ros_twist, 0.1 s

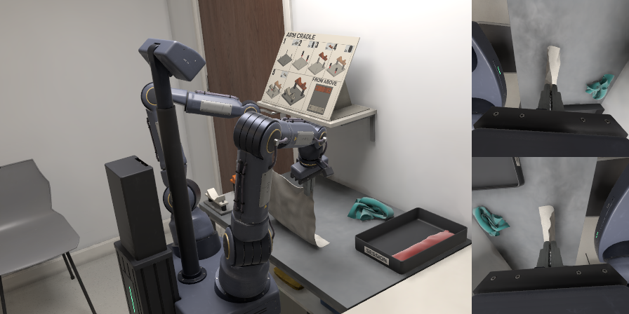R 365 -84 217, 14 31 -94, -99 0 -15, 2. L 366 131 218, 14 -17 -97, 99 1 14, 2. Base. Camera -540 -1269 913, 46 82 -35, 85 -52 -11

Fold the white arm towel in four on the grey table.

right_twist: {linear: {x: -0.057, y: -0.005, z: -0.050}, angular: {x: 0.07, y: 0.11, z: 0.00}}
right_gripper: {position: 0.003}
left_twist: {linear: {x: -0.055, y: 0.001, z: -0.057}, angular: {x: 0.00, y: 0.00, z: 0.00}}
left_gripper: {position: 0.003}
cmd_vel: {linear: {x: 0.000, y: 0.000}, angular: {z: 0.00}}
